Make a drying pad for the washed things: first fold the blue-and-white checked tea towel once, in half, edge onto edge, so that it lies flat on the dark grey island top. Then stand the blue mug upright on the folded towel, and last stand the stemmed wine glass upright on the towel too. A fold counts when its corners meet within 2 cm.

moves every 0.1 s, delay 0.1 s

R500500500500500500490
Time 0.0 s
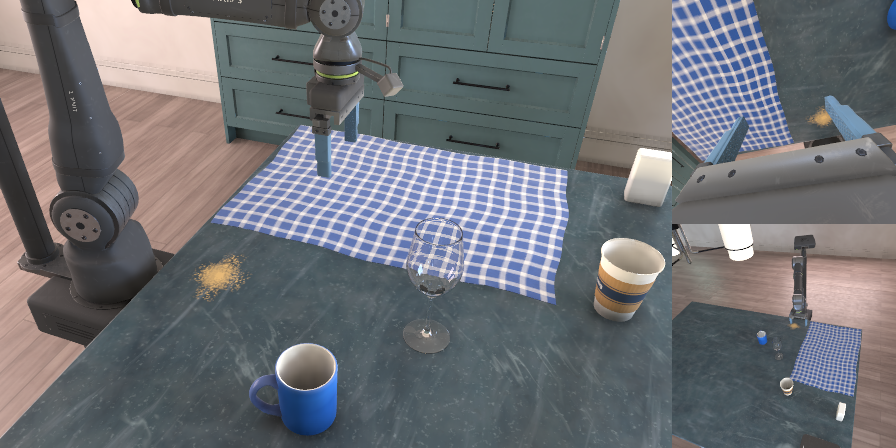C536 R501614453500600500465500406110

R507502504499495499500
R517506511498487496500
R527509517496480494500
R532510519495476493500
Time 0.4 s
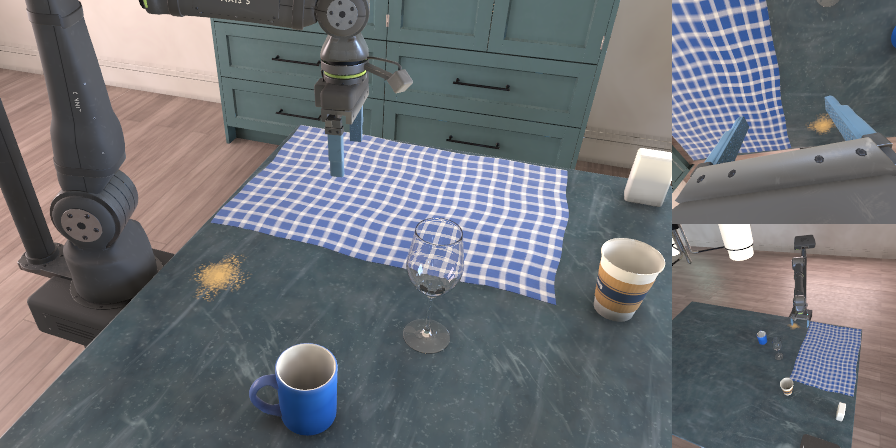C536 R505616457504600498477499403102

R536510522495474493500
R537511523495473492500
R537511523495473492500
R535510522494474493500
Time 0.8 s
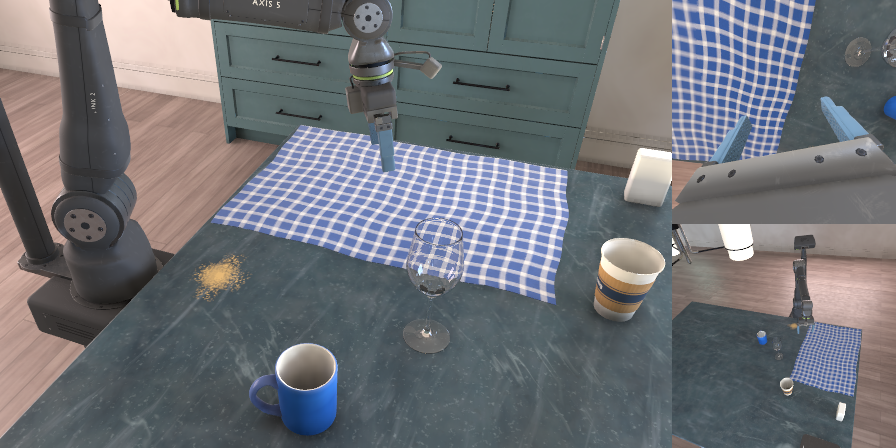C536 R521621466516598494516491402100

R536511522493474493500
R536511523492474493500
R536511523491474493500
R536510523491474493500
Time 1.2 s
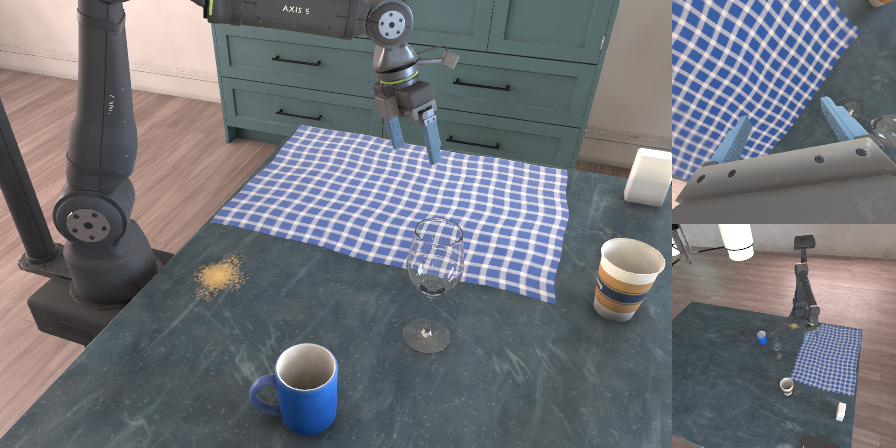C536 R537625476528595491551477417100

R536510522489475494500
R537511523488475494500
R536511523487476494500
R535510522487476494500
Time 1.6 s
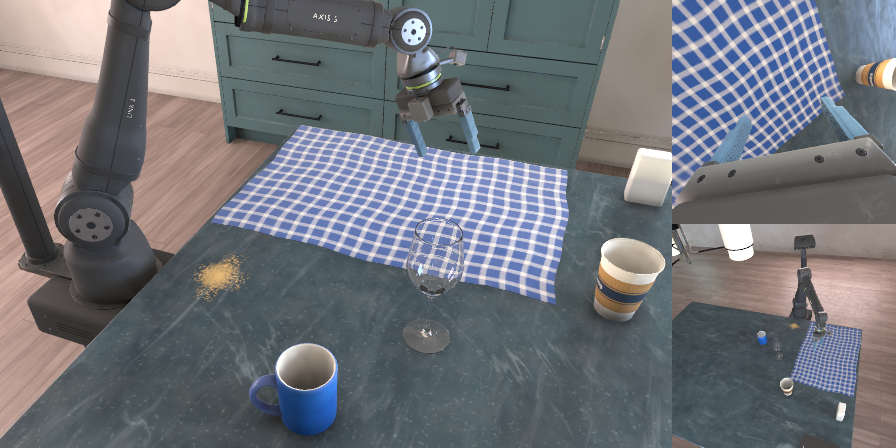C536 R553630485540591489575460447100

R537510522486476494500
R537510522486477493500
R536510523485477493500
R536509523485476494500
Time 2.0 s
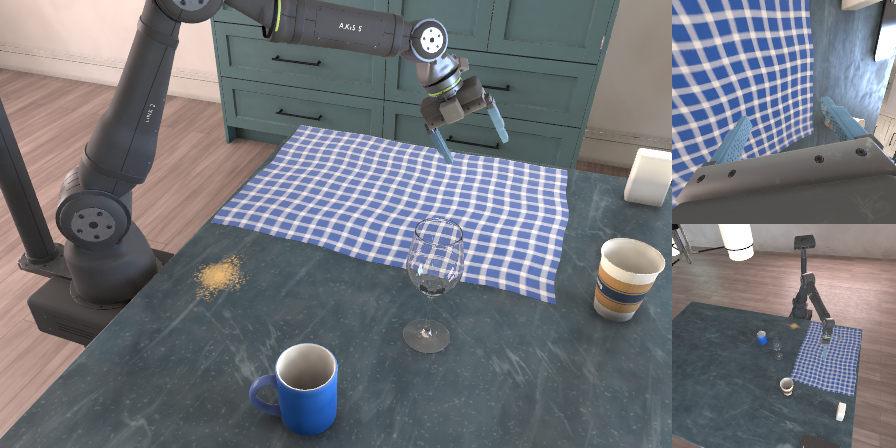C536 R569634495552584486583446485100

R537510523485477494500
R536510523484478494500
R536510524483478494500
R536509523482479494500
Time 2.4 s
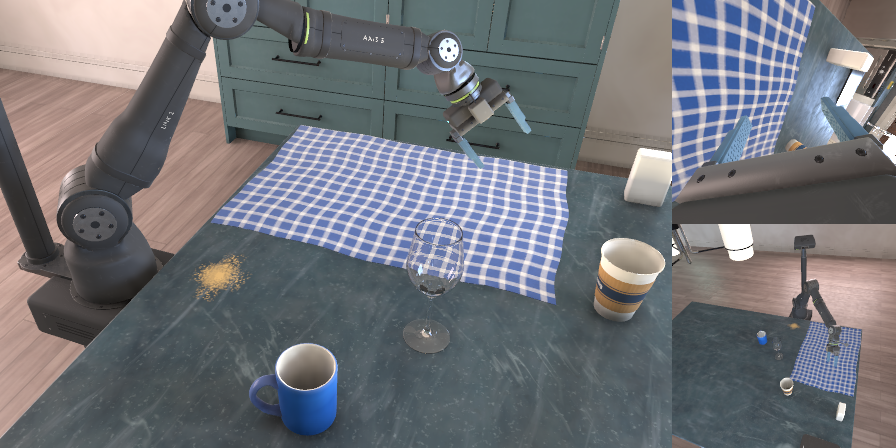C536 R584639505563576487576442527100

R537510523481479494500
R536510523481480495500
R537510522480481495500
R536509522479482494500
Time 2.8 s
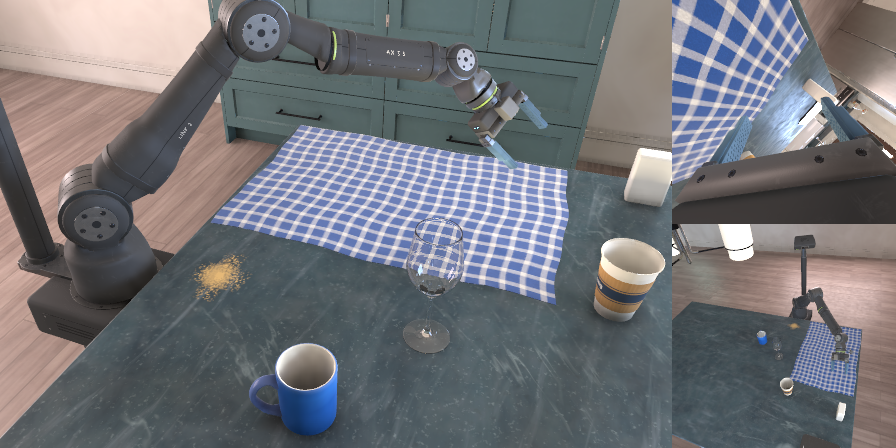C536 R600643515572568487558450564100

R536510523478483493500
R536509523478483493500
R535509522479483494500
R536509522478483494500
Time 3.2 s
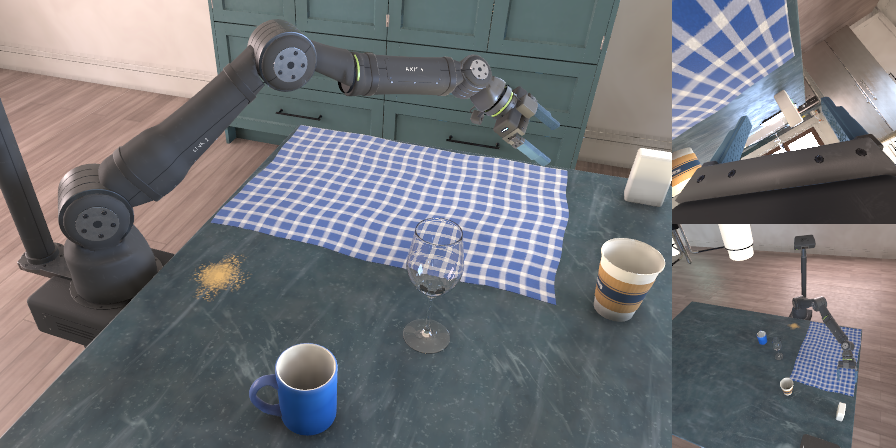C536 R616647525581557487534472590100

R530508519481486494500
R524506515485489496500
R516503510491493497500
hold
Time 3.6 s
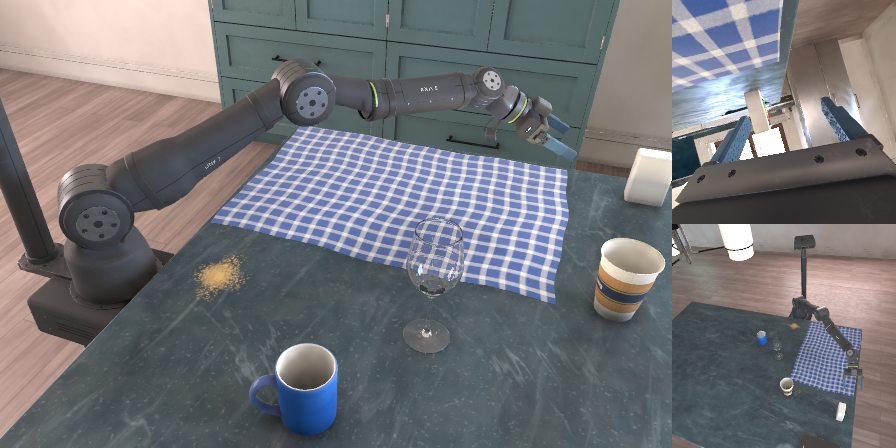C536 R628650533587549489515496599100

hold
R500499500
R500500500500500500460
R498505496499502501500
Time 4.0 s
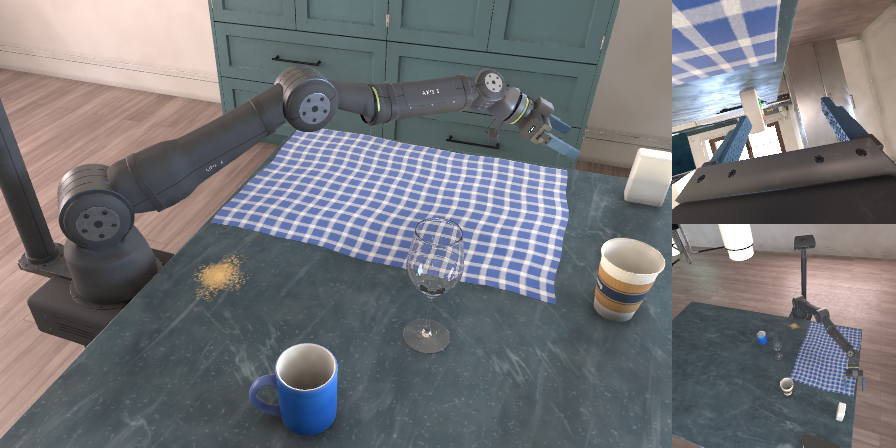C536 R628650533587548489514497599100

R495514490499505504500
R494523487499507505500
R493528486499508505500
R494528490499506504500
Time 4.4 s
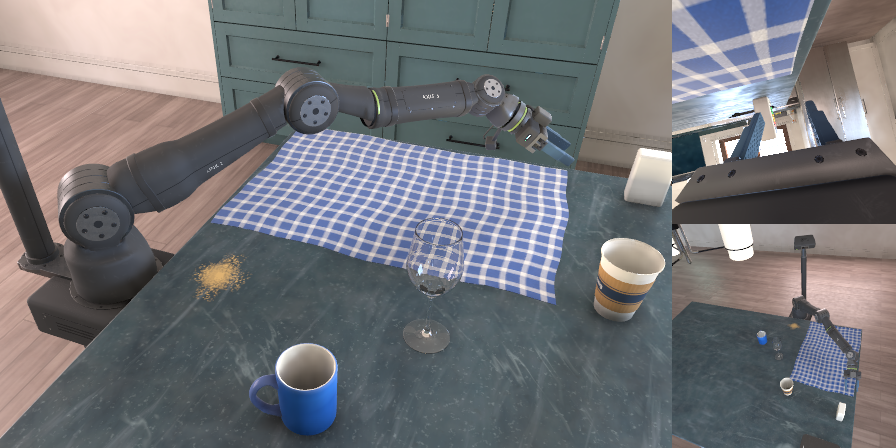C536 R626657529583552482521499598060

R497522496
R500515499
R500512500
R500507500
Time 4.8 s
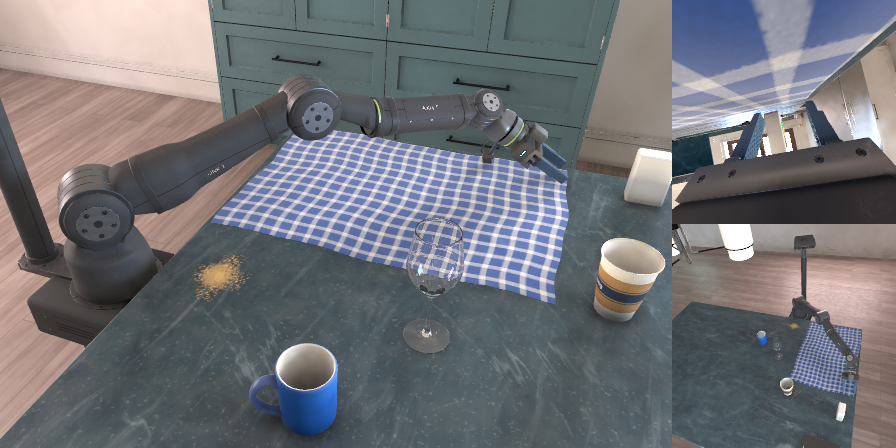C536 R625666527581554479525500597060

R500503500
hold
R500503500500500501500
hold
R500503500500500501493
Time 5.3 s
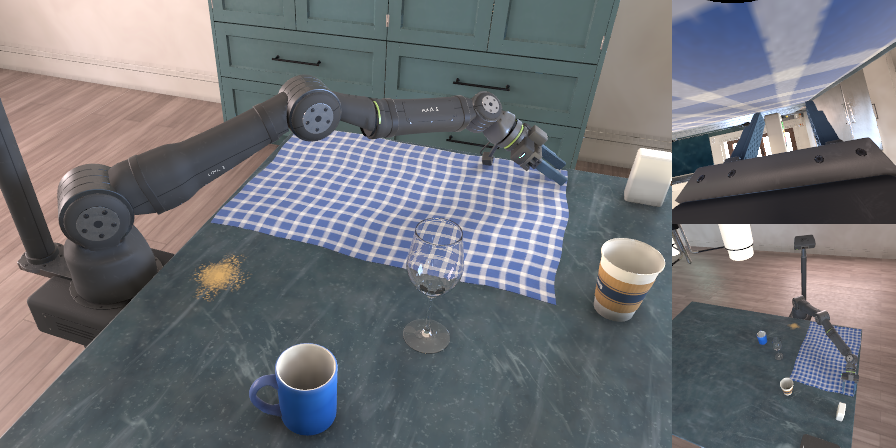C536 R625667527582554479525500597060

R499503499
R499502497500500501490
R499502496
R499502495500500500490
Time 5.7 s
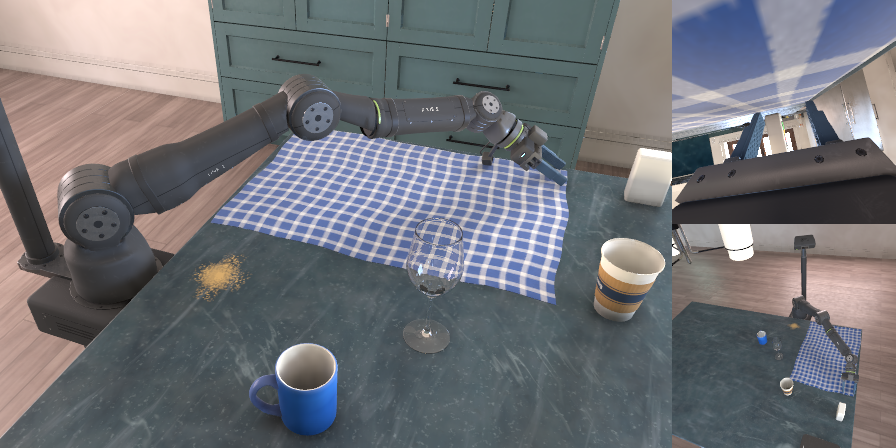C536 R625667527581554479525500597059

R499502495500500500490
R499502495500500501490
R499502495500500501490
R499502495500500500490
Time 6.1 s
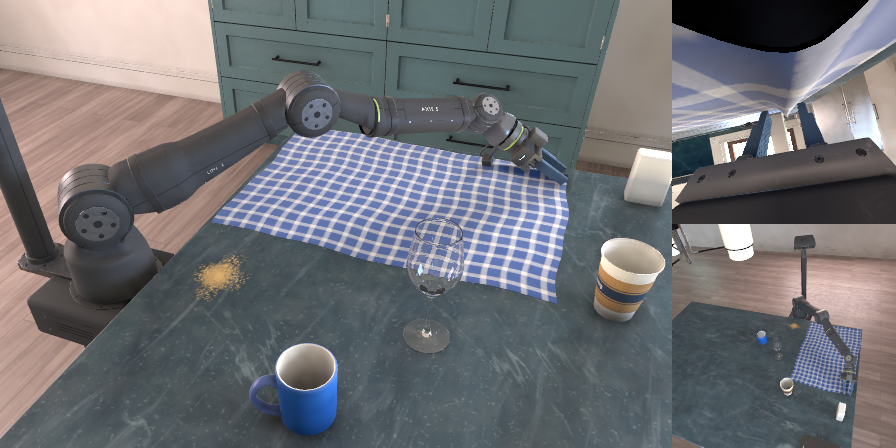C536 R625667525581554479525500597039

R498502495500500500490
R499502494500500501490
R499502495500501501494
R499502495500501501490
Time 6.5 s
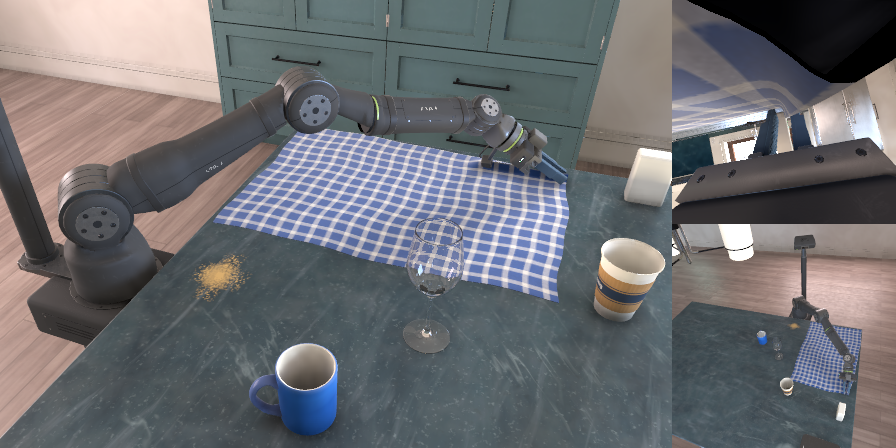C536 R624667523582554480525500597019

R499502495
R499502494500500500495
R499502495
R499502494
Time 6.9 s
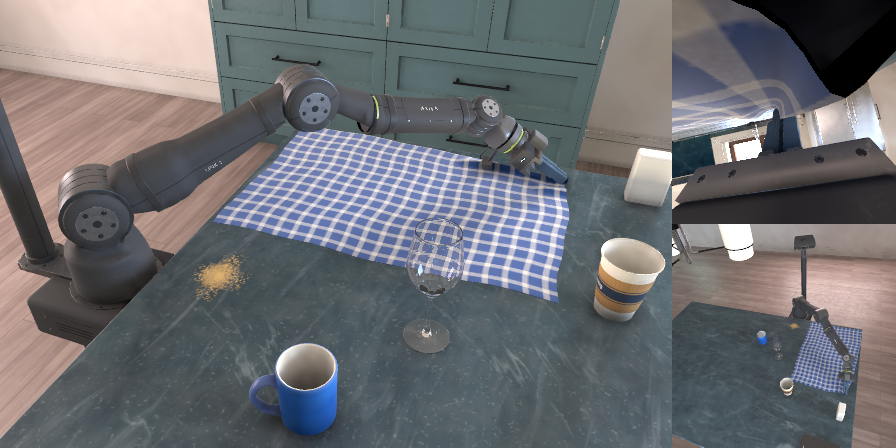C536 R624667521581554479525500597003

hold
hold
R498493497502501502500
R496479494506503505500
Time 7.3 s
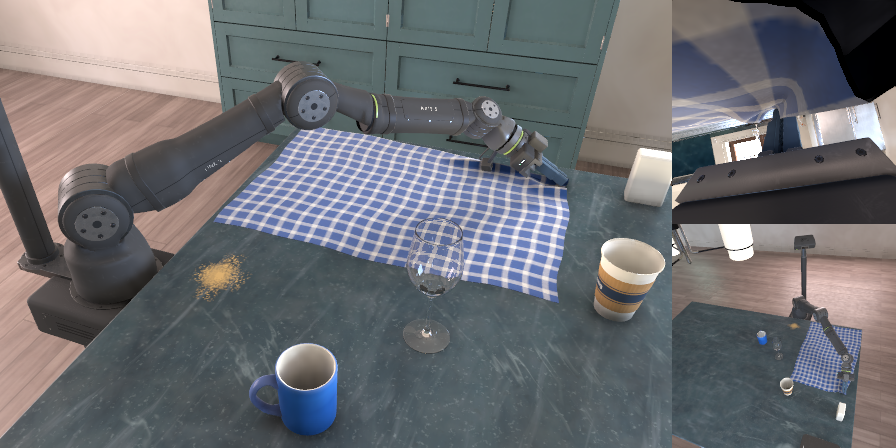C536 R623667520582554479525500597003

R493467490509506507500
R490465488511508509500
R488469485512508510500
R486473483513509511500
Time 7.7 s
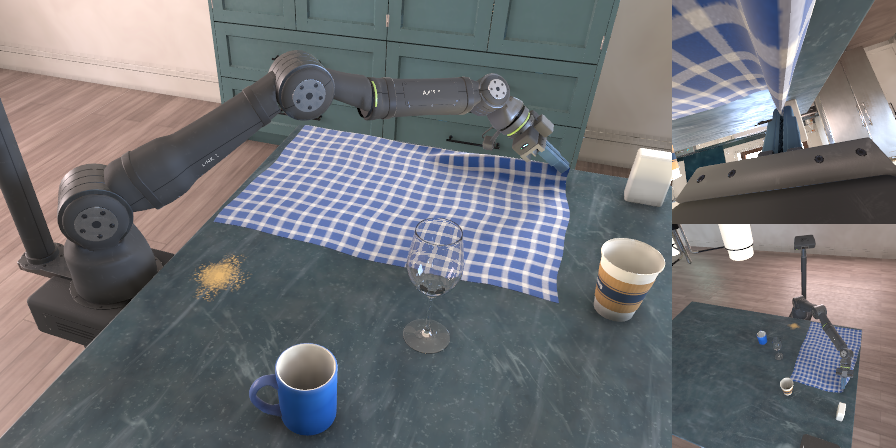C536 R620655516574564480533491594003

R484478481512510511500
R482480480511510510500
R479484476511510511500
R478486476511510511500
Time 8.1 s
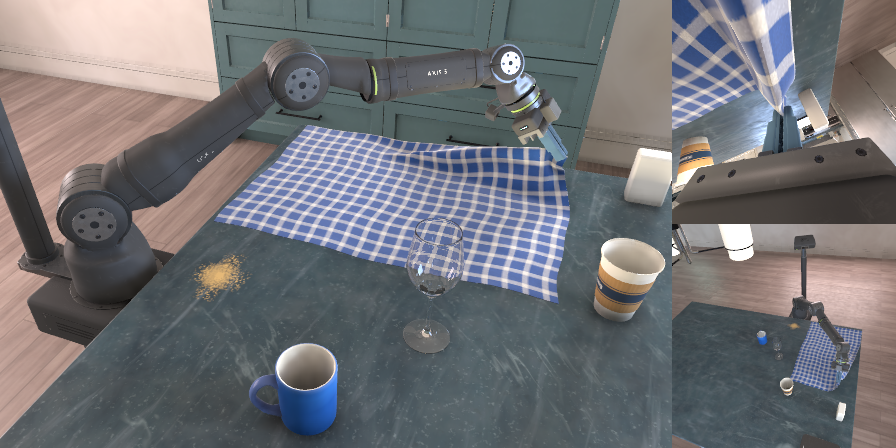C536 R613645508561577483548480585003

R477489473510511511500
R475493474509512511500
R475496472509512511500
R476499473508512511500
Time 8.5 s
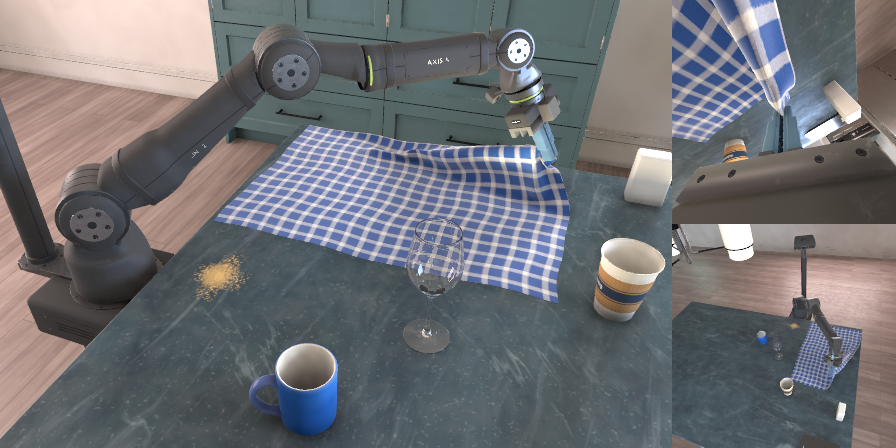C536 R603640497545588488565477573003

R475503473508512512500
R475506474507512512500
R475510474506513512500
R476513478506513512500
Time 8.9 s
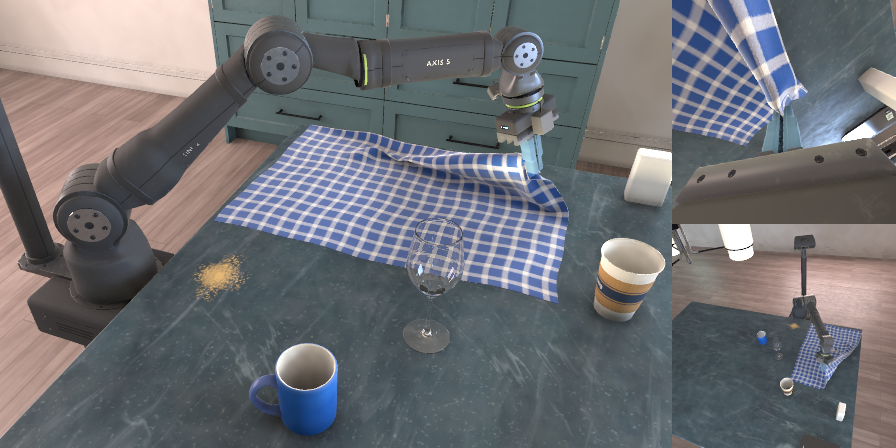C536 R592641486528596493580481557003

R476517479506513513500
R477522480505513513500
R478530482504512511500
R480538483503510509500
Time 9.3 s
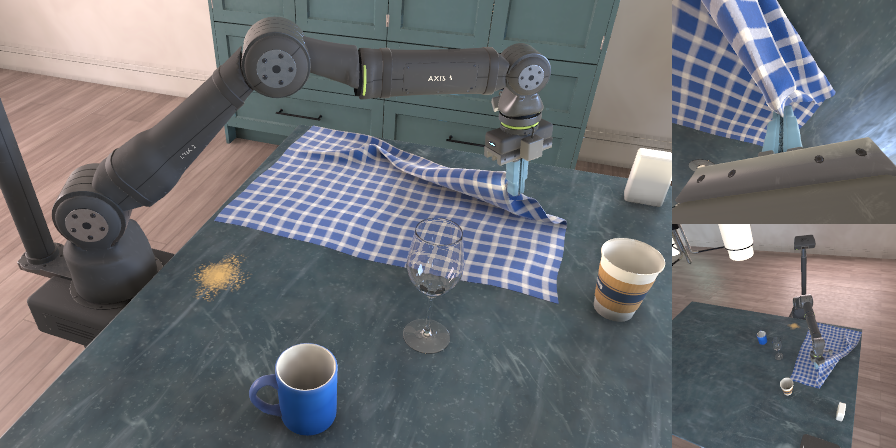C536 R582648477510600497592492539003

R484539487502507507500
R491532492
R495519497
R498508499
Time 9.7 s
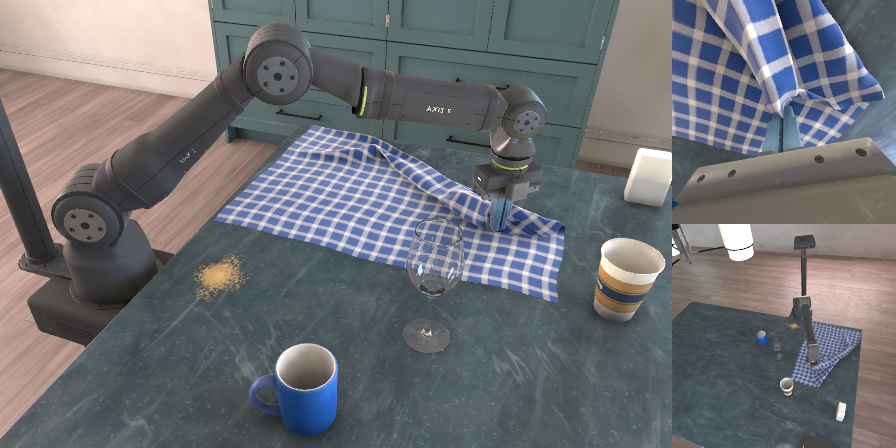C536 R575664471500600500596500529003

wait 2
R500500500
R500500500500500500540
R500500500500500500540
R500500500500500500540
R500500500500500500540
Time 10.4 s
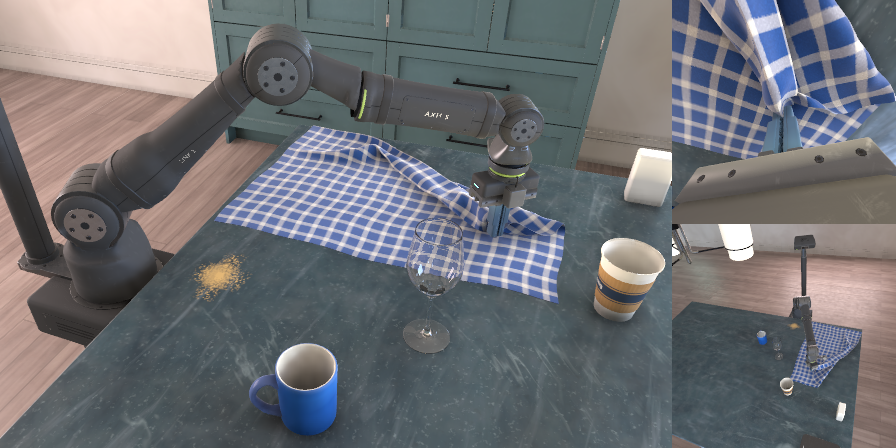C536 R575666471500600500596500529003

R500500500500500500540
R500500500500500500540
R500500500500500500540
R500500500500500500540
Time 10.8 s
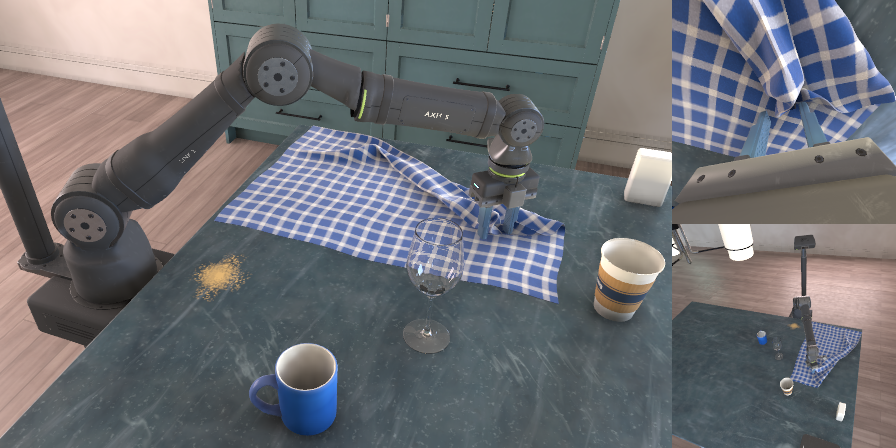C536 R575666471500600500596500529043

R500500500500500500523
hold
R500498500500500500517
R499485502500501500500
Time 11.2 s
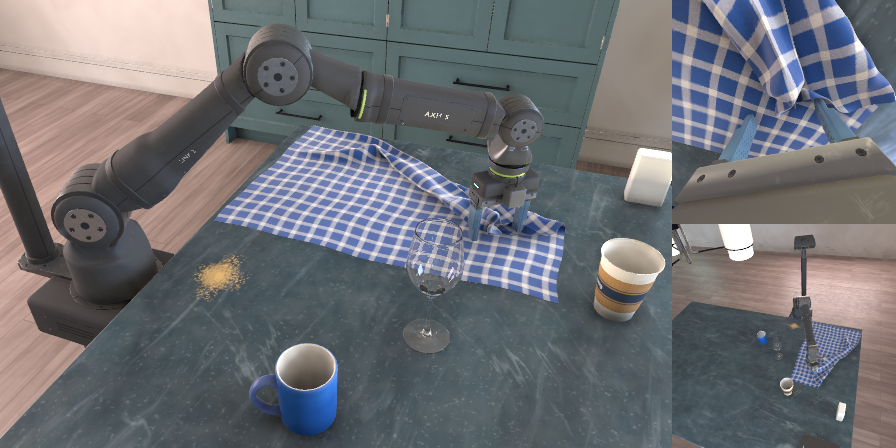C536 R575666471500600500596500529085

R495472507500503500500
R484475521500509500500
R473489535500515500500
R467495542499518500500
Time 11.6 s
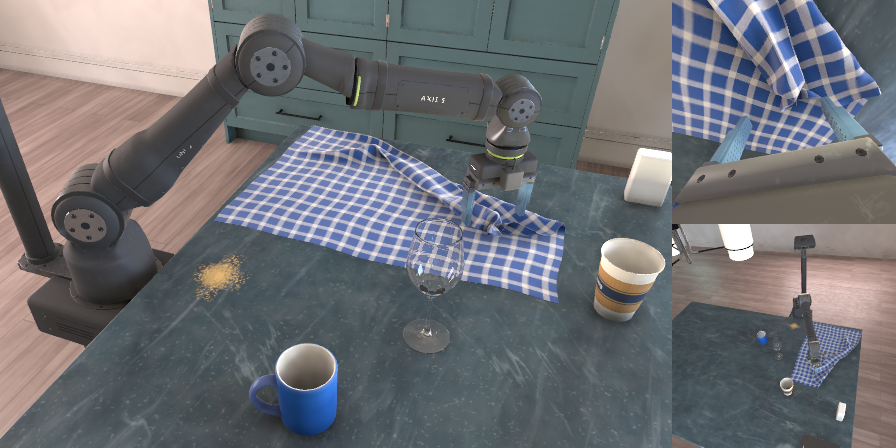C536 R572658475500600500597500523100

R467497542500519500500
R467498543500519500500
R467498543500519500500
R468498541500518501500
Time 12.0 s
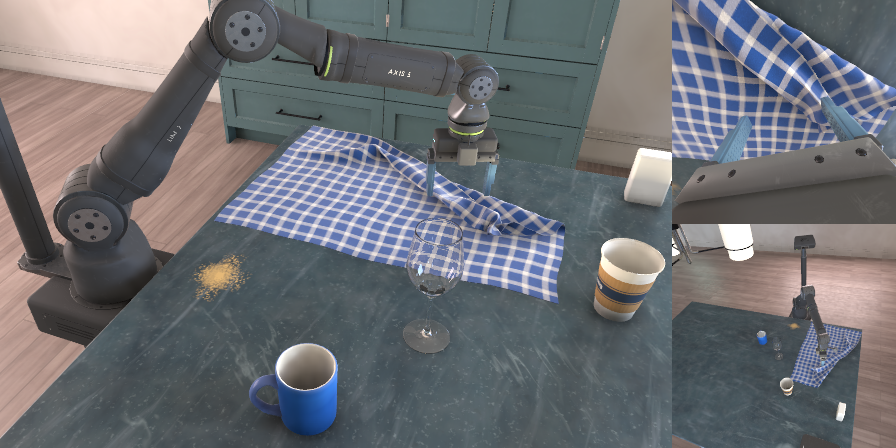C536 R557656493501600500600499495100

R468498541500518501500
R467498543500519500500
R467498543500519500500
R468498541501518500500
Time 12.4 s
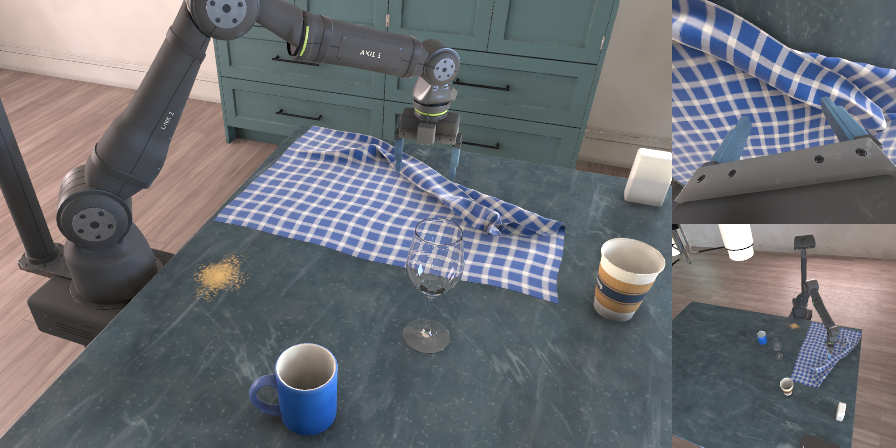C536 R544655512500600499595499467100

R468498542501519500500
R467497542500519501500
R467498542500519501500
R467498543500519500500
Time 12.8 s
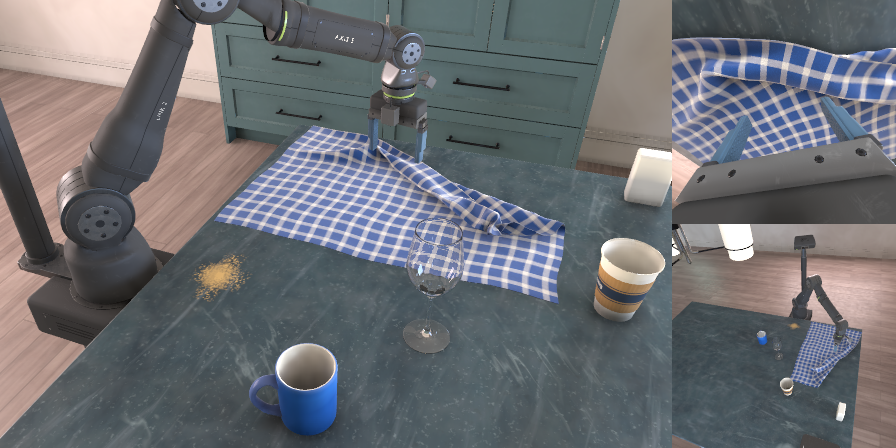C536 R530654530500600500582499443100

R467498542500519500500
R467497543501518500500
R468498542501518500500
R468498542500519501500
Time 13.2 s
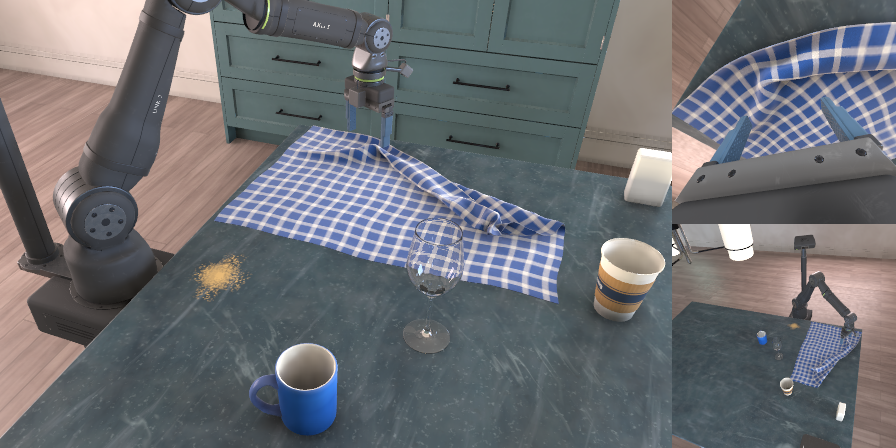C536 R516653549501600500563499422100

R468498542500519501500
R468498541500518500500
R467498543500519500500
R469498541501518500500
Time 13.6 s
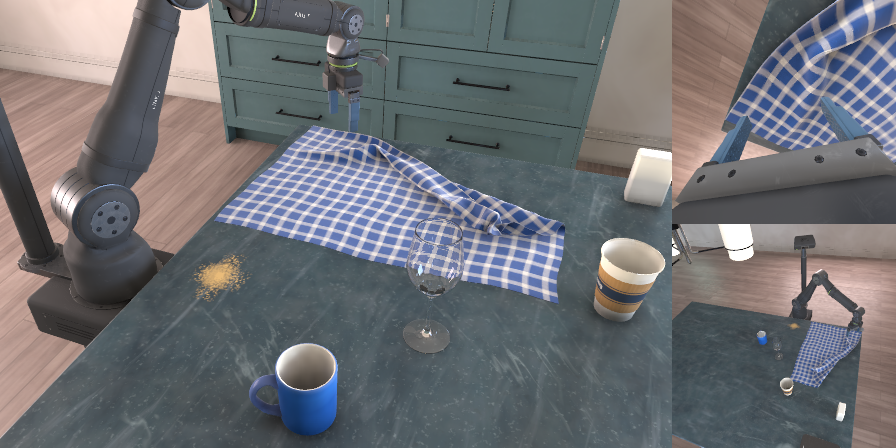C536 R501652567500600499538499408100

R468498541501518500500
R474499533500515500500
R481500525500511500500
R491499512
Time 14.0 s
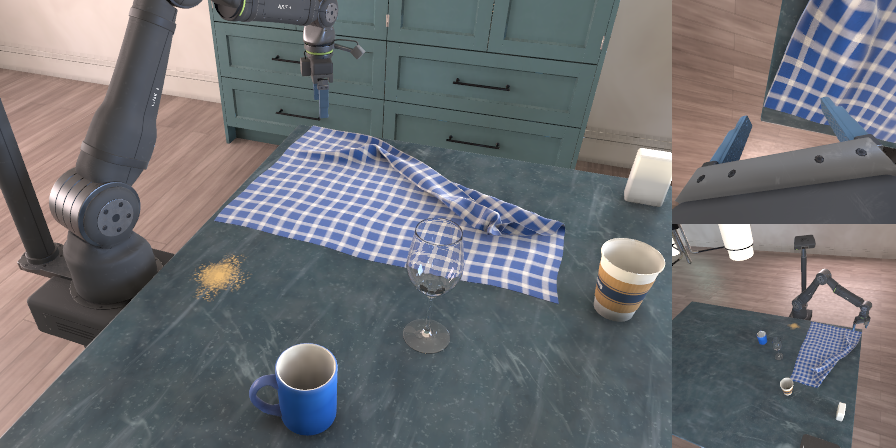C536 R489652584500600499513499401100

R497499504
hold
hold
hold
hold
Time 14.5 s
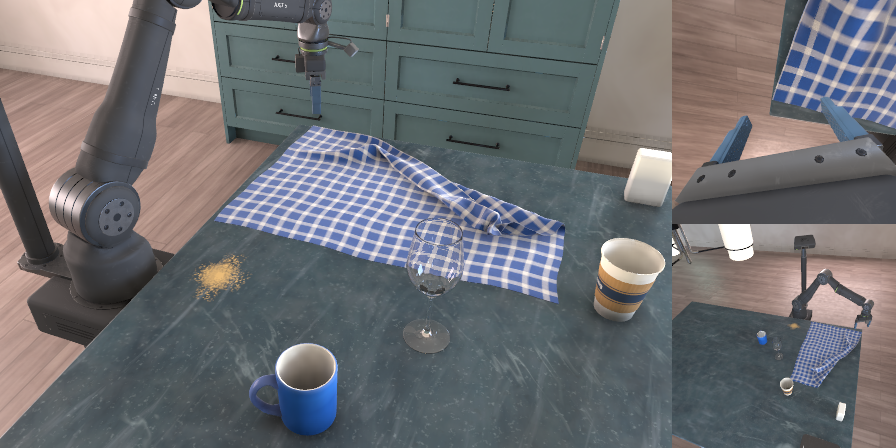C536 R486651587500600500509500400100

R500511495500502500460
R499522490
R499529488500502500500
R499529490500502500500
R499525495
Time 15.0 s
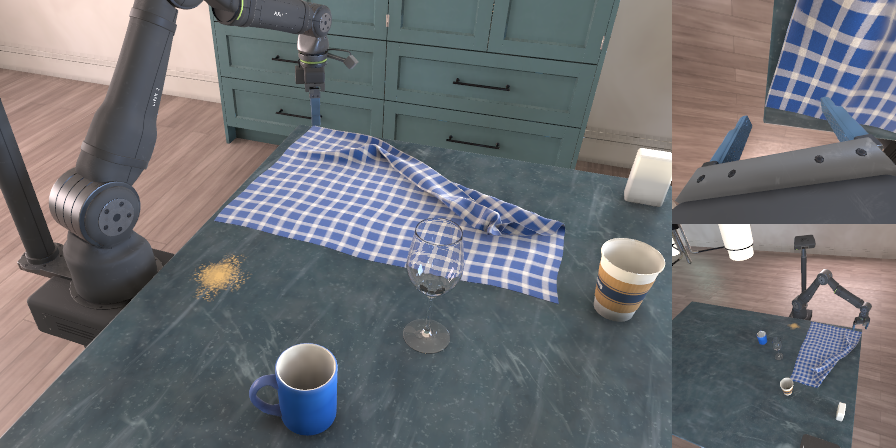C536 R486659584500600500506500400094

R500519498
R500514499
R500509500500500500493
R500505499
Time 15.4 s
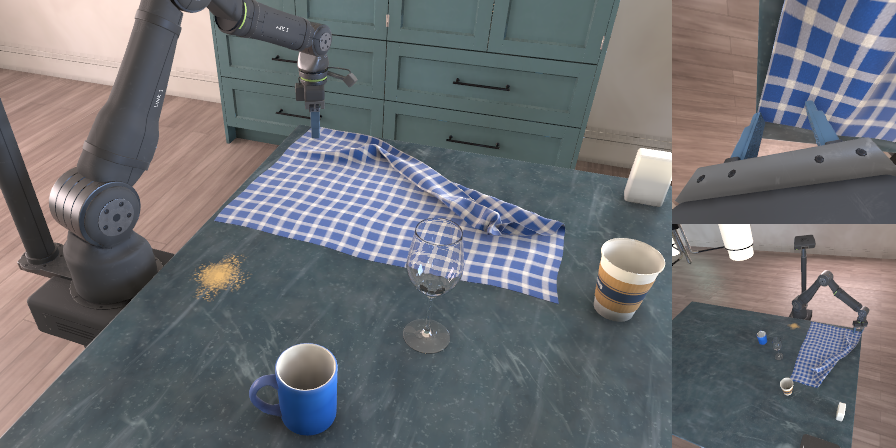C536 R486668583500600500505500400060

R500502496500500500493
R500502495
R500502495500500500490
R500502495500500500490
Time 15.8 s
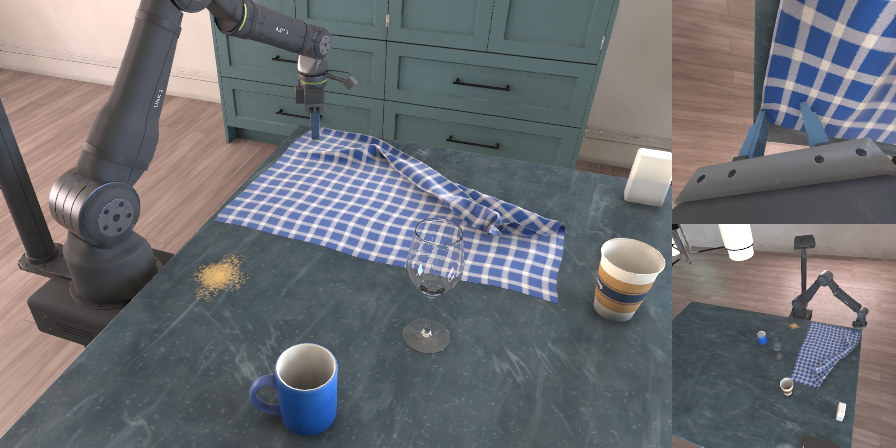C536 R486669582500600500505500400046

R500502495499500500493
R500502495
R500502495500500500492
R501502495
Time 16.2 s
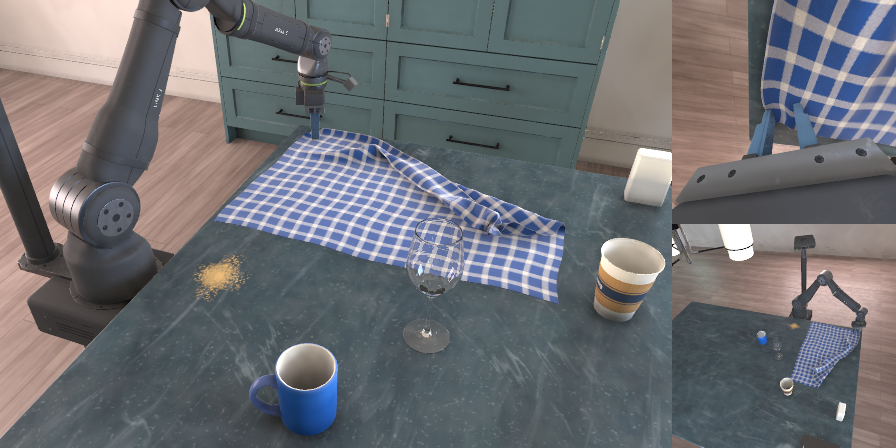C536 R486669580500600500505500400029

R500502495499500501492
R500502495
R500502495500500500495
R500502495
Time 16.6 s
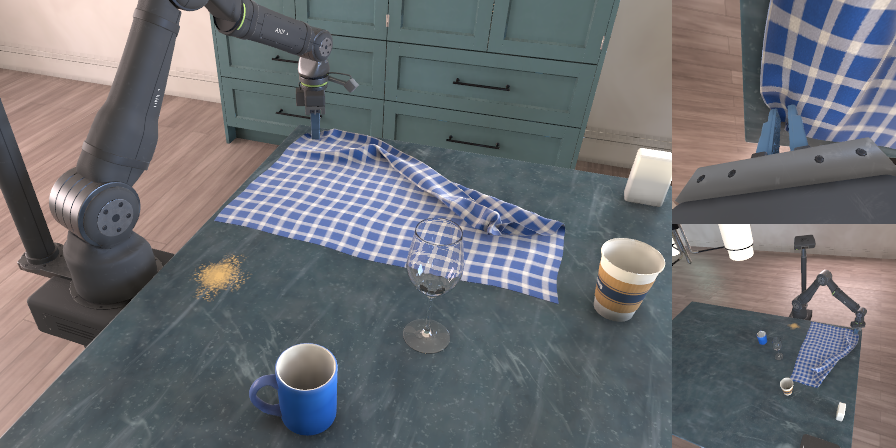C536 R486669578500600500505500400014

R500502495499500500495
R500502495
R500502495
R500502496
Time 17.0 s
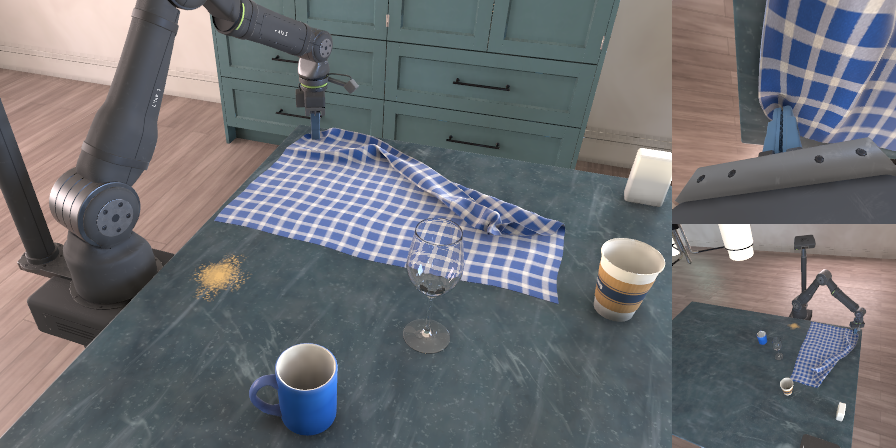C536 R486669576500600500505500400002

R499499497
R498486496501502501500
R496470493502505502500
R494458488503508502500
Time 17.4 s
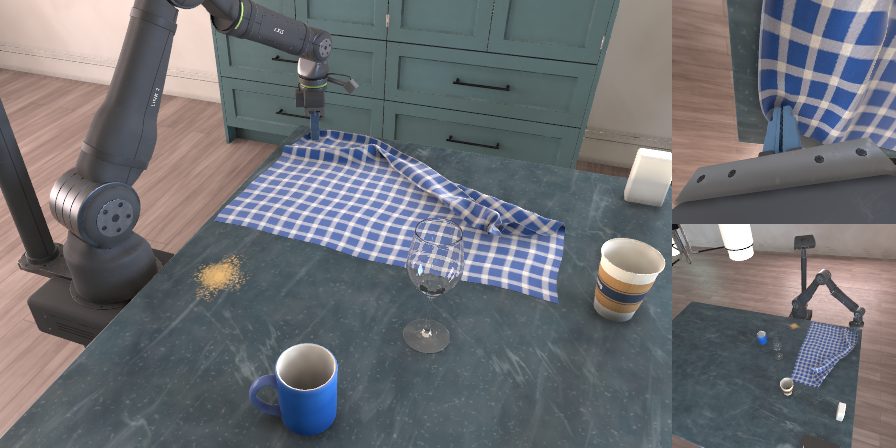C536 R486667575500600500504500400002

R491455483503511503500
R487454477503513505500
R485458471503514506500
R483463466504514505500
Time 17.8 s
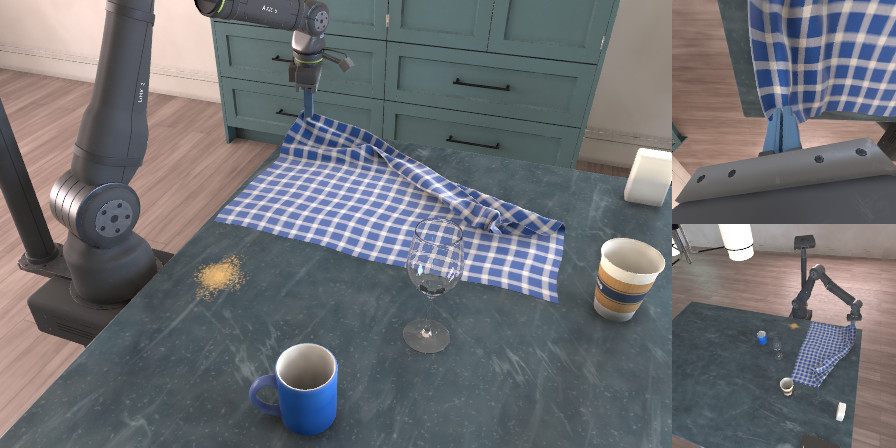C536 R482648568495600506489505401002

R481469463504514505500
R480475459503514506500
R481480455503514507500
R481487453502514507500
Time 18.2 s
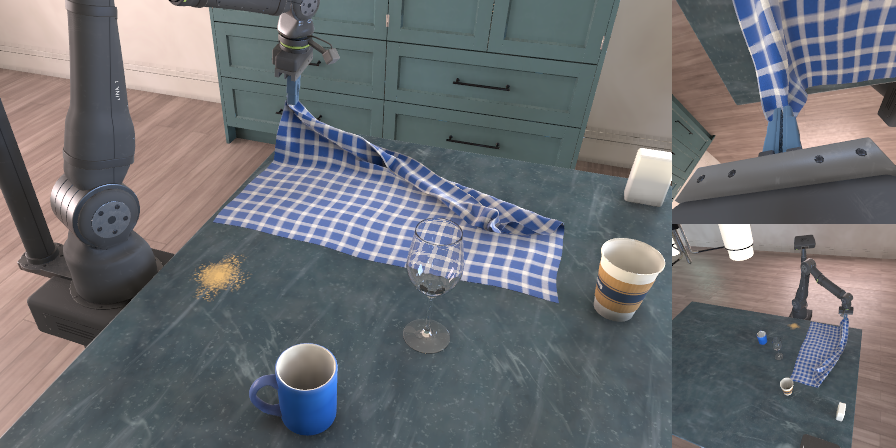C536 R474634552490599513467509406002

R481493452502514507500
R481500453502513507500
R481505452502513507500
R481512452502514507500
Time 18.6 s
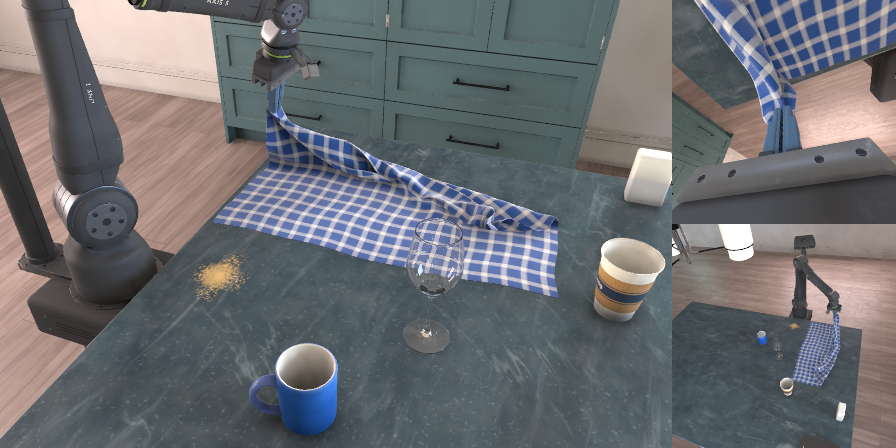C536 R465631531483596521448509415002

R482519454501514508500
R484526458501513508500
R486530463501513508500
R489528471500511507500
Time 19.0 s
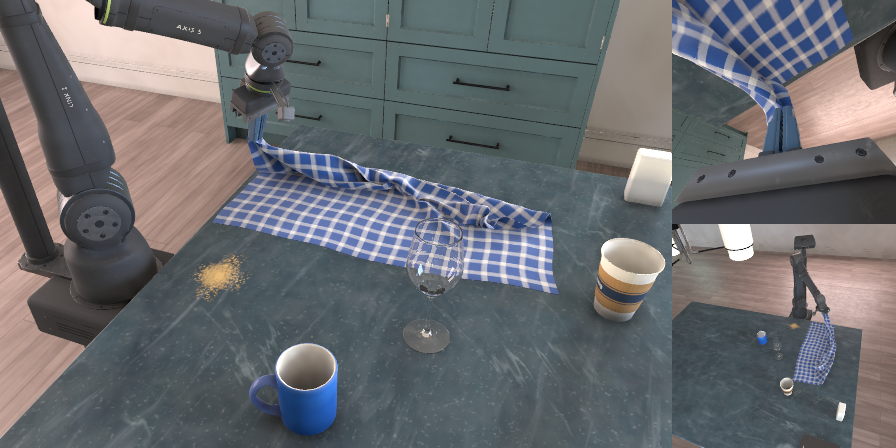C536 R458638512478593528431505428002

R493521480500507505500
R496511489500503502500
hold
hold
